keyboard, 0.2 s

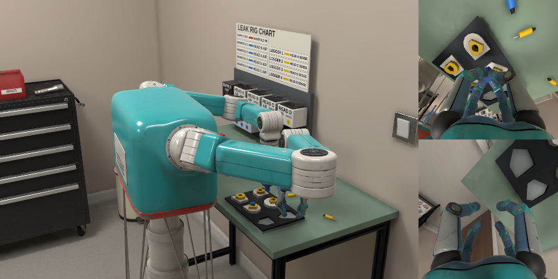R 227 652 1157, 0 100 0, 86 0 51, 41, tips 0 -28 123, 28 0 123, 0 27 123, -27 0 123. L 184 669 1380, -1 100 1, 82 0 57, 6, tips 0 9 123, 9 0 123, 0 -11 123, -10 0 123. Base. Camera 752, -1 35 94, 100 2 0

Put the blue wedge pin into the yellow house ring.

R> x1 L> d11 f1 s21 q14 x6 index 0 -1 0 middle 0 1 -1 ring -1 -1 0
